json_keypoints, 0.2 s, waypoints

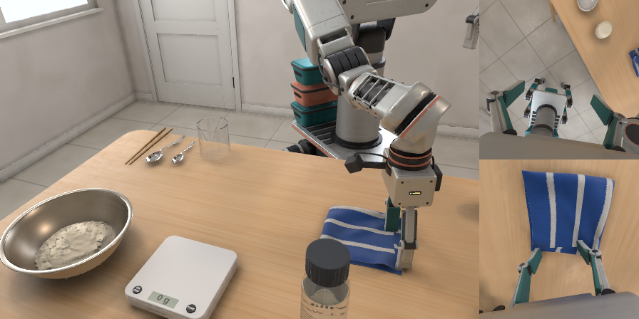R 702 -423 19, 2 5 -100, -88 47 0, 85. L 494 -19 284, 0 0 -100, 0 -100 0, 144. Camera 1090 -860 534, -81 28 -52, 37 93 -7
{"right": {"points": [699.4, -428.7, 139.3, 748.7, -447.8, 19.5, 655.9, -398.8, 19.5]}, "left": {"points": [494.4, -19.0, 403.9, 494.6, -101.1, 283.9, 494.3, 62.9, 283.8]}}

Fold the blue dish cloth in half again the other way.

{"right": {"points": [697.1, -429.7, 156.5, 745.5, -448.1, 36.2, 651.9, -400.3, 37.2]}, "left": {"points": [494.9, -19.3, 403.8, 495.1, -101.3, 283.8, 494.7, 62.7, 283.8]}}
